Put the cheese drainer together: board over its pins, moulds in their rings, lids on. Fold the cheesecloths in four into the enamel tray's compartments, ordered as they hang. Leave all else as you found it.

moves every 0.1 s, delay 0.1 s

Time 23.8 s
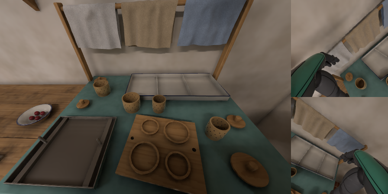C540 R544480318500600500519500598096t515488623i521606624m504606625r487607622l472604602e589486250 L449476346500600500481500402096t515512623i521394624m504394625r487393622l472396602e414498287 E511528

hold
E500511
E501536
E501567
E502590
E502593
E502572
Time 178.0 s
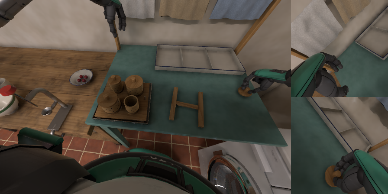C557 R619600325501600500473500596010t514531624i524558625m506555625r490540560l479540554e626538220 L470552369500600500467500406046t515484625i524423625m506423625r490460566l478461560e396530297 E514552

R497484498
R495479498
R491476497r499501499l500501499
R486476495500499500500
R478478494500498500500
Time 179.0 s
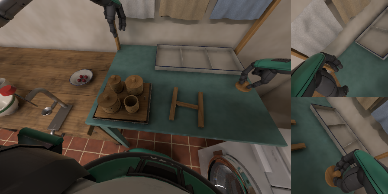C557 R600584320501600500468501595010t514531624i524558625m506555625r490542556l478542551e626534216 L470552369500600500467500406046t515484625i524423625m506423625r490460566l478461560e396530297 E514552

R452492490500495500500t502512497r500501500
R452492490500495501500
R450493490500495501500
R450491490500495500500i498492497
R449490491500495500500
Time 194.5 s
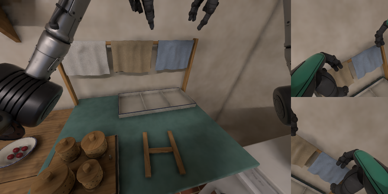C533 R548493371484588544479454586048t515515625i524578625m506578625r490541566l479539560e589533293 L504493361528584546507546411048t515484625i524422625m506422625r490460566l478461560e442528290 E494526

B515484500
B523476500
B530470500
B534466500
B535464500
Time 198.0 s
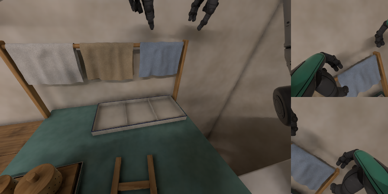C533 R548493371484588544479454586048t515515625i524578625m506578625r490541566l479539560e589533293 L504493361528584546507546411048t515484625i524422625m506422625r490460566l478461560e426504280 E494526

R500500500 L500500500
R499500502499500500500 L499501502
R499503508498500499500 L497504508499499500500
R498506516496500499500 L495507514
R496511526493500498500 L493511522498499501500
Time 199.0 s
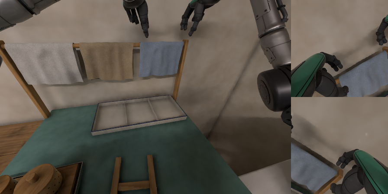C533 R546500388487595528478470593048t515515625i524578625m506578625r490541566l479539560e576522297 L500501376525587542509541409048t515484625i524422625m506422625r490460566l478461560e431507283 E494526

R496518521496500499500 L498517522499498501500
R498520514498500499500 L501518515
R499519509 L503517511
R499517507 L504516509
R498513504 L504512506
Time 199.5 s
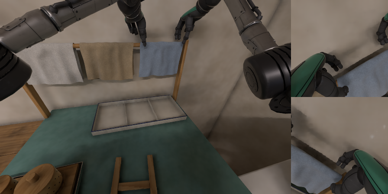C533 R544510398490597521478478595048t515515625i524578625m506578625r490541566l479539560e566517298 L498510387523589540511539409048t515484625i524422625m506422625r490460566l478461560e438512286 E494526

R498510502 L503509504
R499506500 L501505502
hold
hold
hold
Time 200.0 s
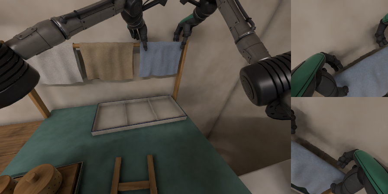C533 R544515399490597521478477595048t515515625i524578625m506578625r490541566l479539560e567521299 L499515389523588541511539409048t515484625i524422625m506422625r490460566l478461560e439514287 E494526

hold
Rt500503500i500498500m500498500 Lt500497500i500503500m500503500
Rt500505500i500495500m500495500 Lt500494500i500505500m500505500
Rt500505500 Li500505500m500505500
Rt500505500i500495500m501495500 Lt500495500i500505500m500505500
Rt500504500i500496500m501495500 Lt500495500i500505500m500505500
Rt500504500i500496500 Li500505500m500505500
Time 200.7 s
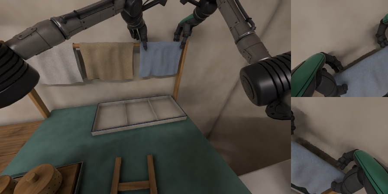C533 R544515399490597521478477595039t515519625i524573625m506574625r490541566l479539560e567521299 L499515389523588541511539409038t515479625i524427625m506426625r490460566l478461560e439514287 E494526

Rt500504500i500496500m500495500 Lt500495500i500505500m500505500
Rt500505500i500496500m500495500 Lt500495500i500505500m500505500
Rt500505500i500496500m500495500 Lt500495500i500505500m500505500
Rt500505500i500496500m500495500 Lt500495500i500506500m500505500
Rt500505500i500496500m500495500 Lt500495500i500506500m500505500
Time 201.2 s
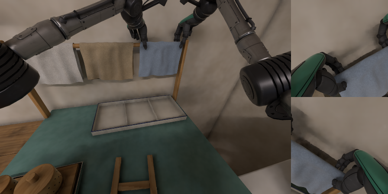C533 R544515399490597521478477595025t515526625i524567625m507566625r490541566l479539560e567521299 L499515389523588541511539409022t515472625i524435626m506435625r490460566l478461560e439514287 E494526

Rt500505500i500496500m500495500 Lt500494500i499507500m500505500
Rt500505500i500496500m500495500 Lt500493499i499506499m500505500
Rt500506500i500495500m499494500 Lt500496499i499503499m500506500
Rt500507499i499494500m499498499 Lm500507499
Rt500503499i499493499 Lt500494499i499506499m500503499
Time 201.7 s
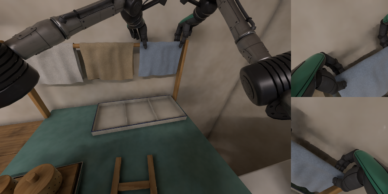C533 R544515399490597521478477595018t515530625i525563626m507563627r490541566l479539560e567521299 L499514389523588541511539409018t515471626i524437627m507439627r490460566l478461560e439513287 E494526

Rt500509498i499495499m500494498r500500499l500500499 Lt501489497i499508498m499504497r500500499l501500499
Rt501512497i499493498m500491498r500500497l500500497 Lt501487497i499509498m499505497r500500497l501500497
Rl501500497
Rm500492497r500500497 Lr500500497
Rr500500497l501501497 Lr500500497l500500497
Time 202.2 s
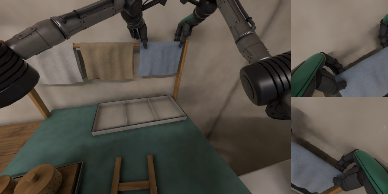C533 R544515399490597521478477595017t515531625i525563627m507563627r490541564l479539558e567521299 L499514389523588541511539409017t515471625i525437627m506440626r490460564l479461558e439514287 E494526

hold
Rr500500497 Lr500500497
Rr500500497l500500498 Lr500500497l501499498
Lr500499498
Rr499501498l500501498 Lr500499498l500499498
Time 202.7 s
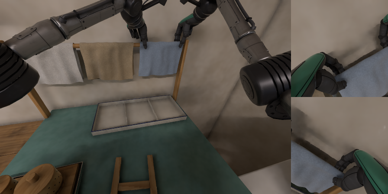C533 R544515399490597521478477595017t515531625i525563627m507563627r490541560l479540554e567521299 L499514389523588541511539409017t515471625i525437627m506440626r490460560l479461554e439514287 E494526

R500499499 L500500499l500499499
R500498499l500501499 L499499498r499499499
R500497499r500501499 L499497497
R500495498 L499495497r500499499
R500494498r500501499 L499494497
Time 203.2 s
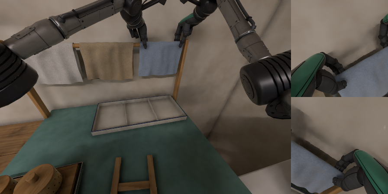C533 R544515399490597521478477595017t515531625i525562627m507563627r490541558l479541552e567520298 L499514389523588541511539409017t516470625i525437627m506439626r490459558l479459552e438513286 E494526

R500493497 L499494496
R500492497 L499494496
R500493497m499492497 L499495496
R499496497t501512497 L499497497
R500500499 L499499499m500505498
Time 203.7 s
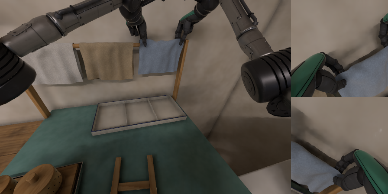C533 R544512399490597521478477595013t515533625i524560626m507561626r490542557l479541552e566518298 L499512388523588541511539409012t516468625i524441626m506440626r490458557l479459552e438512286 E494526

R500501501
R501500500 L499500500
Rt500504499i499498499 L499499499
R501499499 Li499503499
Rt500504499 L500499499t499497499
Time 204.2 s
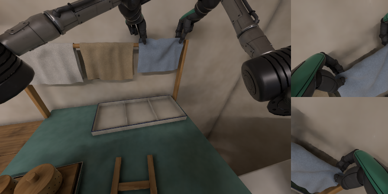C533 R544511398490597521478477595003t516539624i524557625m506558625r490542557l479541552e566518298 L498511387523588541511539409002t516461623i524444625m506443625r490458557l479459552e438512286 E494526

R501498500 L500499499m500503499
L500498499
R500498499 L499498499
R500498499m500497499 Lt500497499
R501498499 L500498499
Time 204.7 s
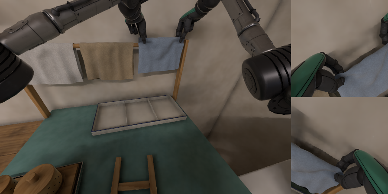C533 R544510398490597521478477595001t515541623i523557625m506557625r490542557l479541552e566517298 L498510387523588541511539409000t515460623i523445625m506445624r490458557l479459552e438512286 E494526

R500498499t500503499 L500498499
R500498499i500498500 L500497499
R500497499 L499498499
R500497500 L499498498
R500497500t500504499m500497499
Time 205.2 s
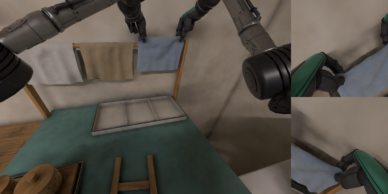C533 R544510398490597521478477595000t515541623i523557625m506556625r490542557l479541552e565516297 L498510387523588541511539409000t515460623i523446625m506446624r490458557l479459552e437512286 E494526

Ri500498499
L500499500
hold
hold
R500500499
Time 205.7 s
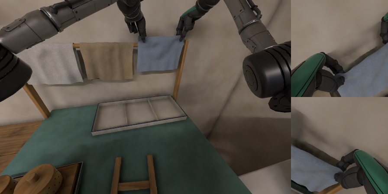C533 R544509398490597521478477595000t516541624i523556625m507555625r490542557l479541552e565515297 L498509386523588541511539409000t515459623i523446625m506446624r490458557l479459552e437511286 E494526

hold
hold
hold
hold
hold
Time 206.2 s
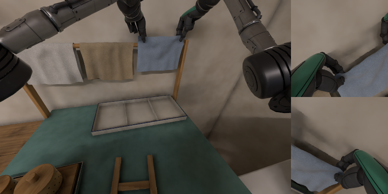C533 R544509398490597521478477595000t516541624i523556625m507555625r490542557l479541552e565516297 L498509386523588541511539409000t515459623i523446625m506446624r490458557l479459552e437511286 E494526

hold
R500499499 L500499499
R500498498t501508497i499496499m499495498 L500497498t501494498i500503499m500503499
R500495495t501511496i499494498m499494497l500501499 L501494496t501491497i500505498m499504498l500499499
R500491491499500500500r500501499 L503491493499500500500t501491497r499499499
R501489485 L504488487498500500500t501491497
R501489478498500500500r500501499 L505487481498500500500l500500499e495489494
R502493471497501499500 L504490473497501499500
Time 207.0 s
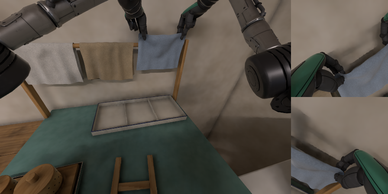C533 R544506395490597521478478595000t516541623i524556625m506555625r490543557l478542551e567516297 L499506384523589540511538408000t515458622i524446624m506446624r490457557l478458552e438510285 E494526

R502496467496500499500 L504493468495501499500
R503499465495500498500 L504498464494501499500
R504500464495500498500 L504500463494501499500
R504501463495500499500e520510496 L504501463493501498500r500500499
R504501462494500499500 L504501463493502498500
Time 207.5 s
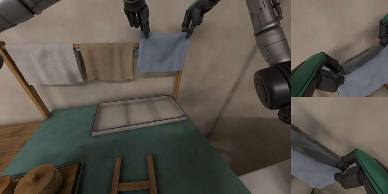C533 R546505379492599515478484596000t516541623i524556625m506555625r490543556l478542551e576524297 L501504368525591533511532406000t515458622i524446624m505446624r490457556l478458551e430507283 E494526

R504501462494499499500 L505501462493502498500
R503502463494499498500e516505495 L504503464493501499500e489497495
R502505468494500498500e519503493 L503506469493501499500e490498495
R501510473494500498500e519502491 L502511475493501499500
R500518481494500499500e519504491 L500518483493501498500
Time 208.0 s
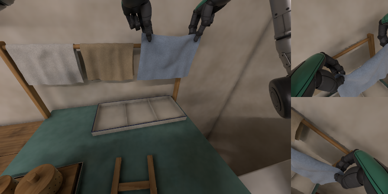C533 R547506360495600507478492597000t516541623i524556625m506555625r490543556l478542551e586527294 L503505350528593523510521403000t515458623i524446624m505446624r490457556l478458551e424506280 E494526

R499524488494499499500e518505491 L499523490494501498500
R498532496494500498500e516507492 L497532497493501499500
R496534501494500498500e514505492 L496533501494500499500
R496537504493500498500e509508495 L496536503494500499500
R496537504494499498500e505512498 L495537503494500499500
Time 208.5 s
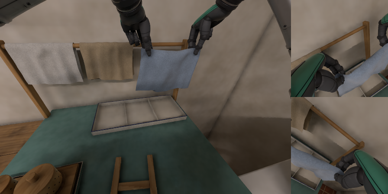C533 R547518355498600498478502598000t516541623i524556625m506555625r490543556l478542551e594530290 L502518345531594512509510401000t515458622i524446624m505446624r490457556l478458551e419511281 E494526

R496537504494500498500 L496536503494500499500
R496538503494500498500 L495537503494500499500
R497538503494500498500 L496537503494500499500
R497537502495500498500 L495537503494500498500
R496534502495500498500 L496534502494500498500
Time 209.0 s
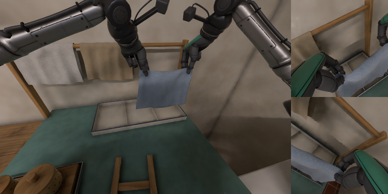C533 R545538356502599487478513597000t516541623i524556625m506555625r490543556l478542551e596537289 L500537346532595503509500400000t515458622i524446624m505446624r490457556l478458551e415520282 E494526

R496530503496500499500 L497531502495500499500
R496523503496500499500 L499524501496500499500
R498517502 L498517501
R498509501499500499500 L498510500498500500500e497501499
R499504500e501499500
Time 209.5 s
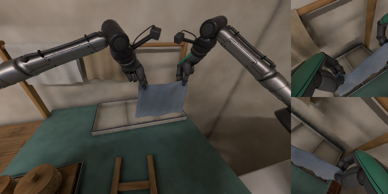C533 R543552357504598480478521595000t516541623i524556625m506555625r490543556l478542551e595542289 L499551347535594495509492401000t515458622i524446624m505446624r490457556l478458551e412528283 E494526

hold
L500498500
hold
hold
L500500500
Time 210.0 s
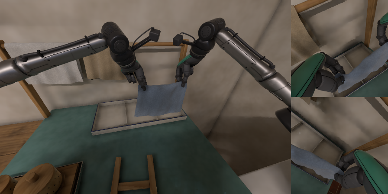C533 R543553357505598480478521595000t516541623i524556625m506555625r490543556l478542551e596542289 L499552347534594494509491401000t515458622i524446624m505446624r490457556l478458551e412527283 E494526

hold
hold
hold
hold
hold
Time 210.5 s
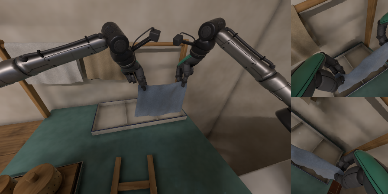C533 R543553357505598480478521595000t516541623i524556625m506555625r490543556l478542551e596542289 L499552347534594494509491401000t515458623i524446624m505446624r490457556l478458551e412527283 E494526

hold
hold
hold
hold
hold
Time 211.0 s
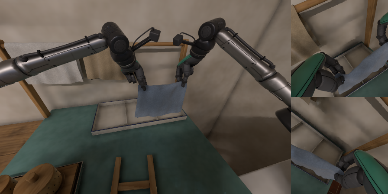C533 R543553357505598480478521595000t516541623i524556625m506555625r490543556l478542551e596542289 L499552347534594494509491401000t515458622i524446624m505446624r490457556l478458551e412527283 E494526

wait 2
L500500500
R501501500 L500501500
R501505500 L500505501
R502509500 L501510501
R502515501 L502516503501500499500
R502519504 L502520505
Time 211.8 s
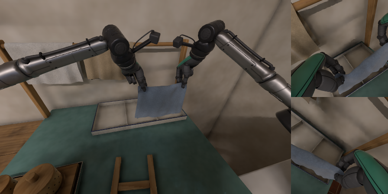C533 R543554357505598480478521595000t516541623i524556625m506555625r490543556l478542551e596543289 L499554347534594494509491401000t515458622i524446624m505446624r490457556l478458551e412528283 E494526

R501522507 L502522509501501500500
R499521510501499501500 L501521512
R497521514502499501500 L499521516
R496520517503500501500 L498520517501500500500
R494519519503500501500 L497519519
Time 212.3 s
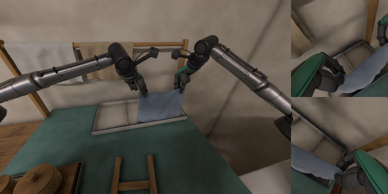C533 R544565361504598481477520595000t516541623i524556625m506555625r490543556l478542551e597547288 L499564352534594495508492401000t515458622i524446624m505446624r490457556l478458551e413533284 E494526

R495518519503500500500 L496519520502500501500
R495519519503500500500 L495519520
R496519520503500501500 L496519520502501501500
R496518520503500501500 L497518520
R495518520504500501500 L497518520e509506503
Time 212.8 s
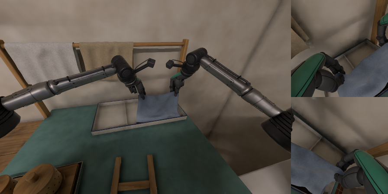C533 R541574370504599485477516596000t516541623i524556625m506555625r490543556l478542551e592551290 L498573361533594496508493401000t515458622i524446624m505446624r490457556l478458551e416538286 E494526

R495519520 L496518520502500500500e509505503
R495520520503501500500 L496518520
R495519520503501500500 L496519520502500501500
R495519520503500501500 L497518521502501501500
R496518520503500501500 L497519521502501501500
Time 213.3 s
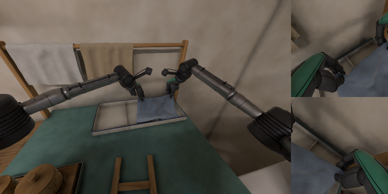C533 R539585382502599489478511597000t516541623i524556625m506555625r490543556l478542551e586554293 L496584373533595498506496400000t515458622i524446624m505446624r490457556l478458551e422542288 E494526

R496519519503500500500 L497519520502500500500
R495518518503500500500 L497517519503500501500
R495516517 L497516518
R496512513502500501500 L498512514
R498509510 L499509510501500500500
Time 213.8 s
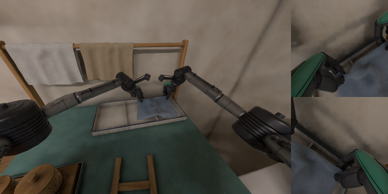C533 R536594391501600493477507597000t516541623i524556625m506555625r490543556l478542551e577555296 L494593382531595500505499400000t515458622i524446624m505446624r490457556l478458551e429547289 E494526

R500505505 L499505506
R499501502501500500500
hold
hold
hold
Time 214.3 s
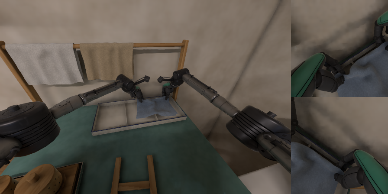C533 R536597395501600495477506597000t516541623i524556625m506555625r490543556l478542551e575556297 L494596386531595501505500400000t515458622i524446624m505446624r490457556l478458551e432548290 E494526

L500500499
R501500499 L500500498
R501500496 L501500494
R502500494 L501500491
R502500492 L502501489
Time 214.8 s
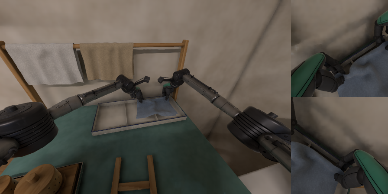C533 R536597394501600495477505597000t516541623i524556625m506555625r490543556l478542551e575556297 L494597385531595501505500400000t515458622i524446624m505446624r490457556l478458551e431548289 E494526

R502500493 L501501489
R501500495 L501500492
R500500497 L501499495
L500499498
hold
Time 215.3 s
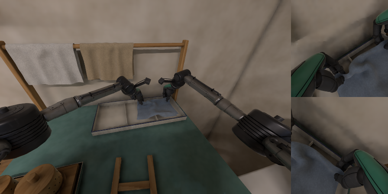C533 R537597392501600495477505597000t516541623i524556625m506555625r490543556l478542551e579557295 L495597381531595501505500400000t515458622i524446624m505446624r490457556l478458551e427549289 E494526

hold
R500499500
hold
hold
hold
L501500500
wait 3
